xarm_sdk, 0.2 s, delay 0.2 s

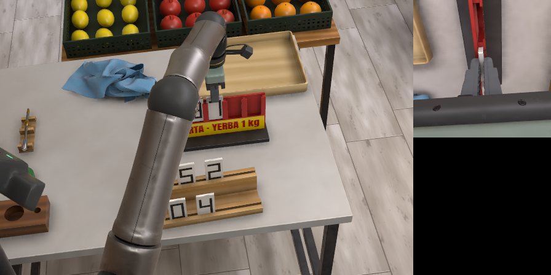R 614 -263 156, 0 0 -100, -100 2 0, 5. Camera -630 -139 1356, 68 -5 -74, -13 -99 -6
arm.set_servo_cartesian([614.3, -262.6, 156.0, -179.9, 0.0, -91.2])
arm.set_gripper_position(37)

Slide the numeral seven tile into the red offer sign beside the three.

arm.set_servo_cartesian([614.3, -262.4, 155.0, -179.8, -0.3, -91.3])
arm.set_gripper_position(215)
